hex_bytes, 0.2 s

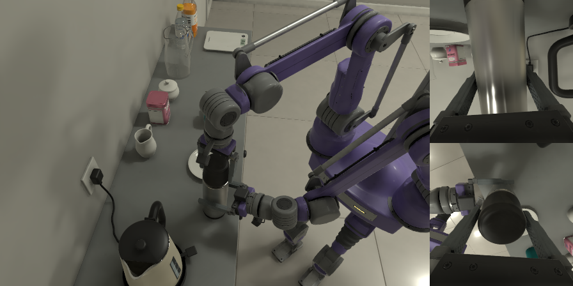R 19 711 476, 0 100 0, -86 0 52, 80. L -2 832 483, -86 26 43, -44 0 -90, 73. Camera 936, 2 78 63, 100 -2 0

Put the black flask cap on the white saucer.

80080080080180080B800800800800800800800347
